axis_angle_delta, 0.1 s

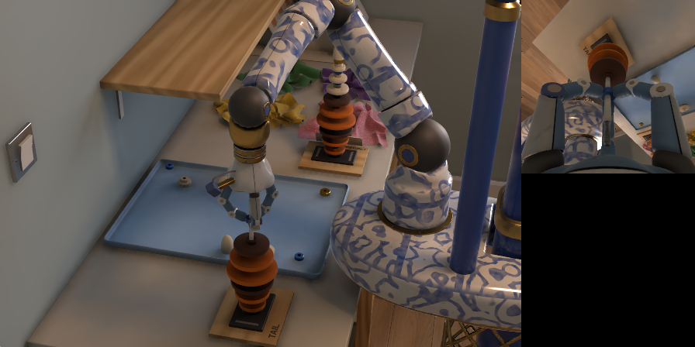R 342 256 242, 0 0 -100, 50 -86 0, 15, tips 0 -16 132, 13 8 132, -13 8 132. Base. Camera -99 1492 1184, 27 -80 -54, -95 -32 -1

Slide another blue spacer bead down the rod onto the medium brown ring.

position: 0.0 0.0 0.0; gripper: 0.1; thumb: 0.0 0.2 -0.1; index: -0.3 -0.1 -0.1; middle: 0.3 -0.2 -0.1
base: 0.0 0.0 0.0
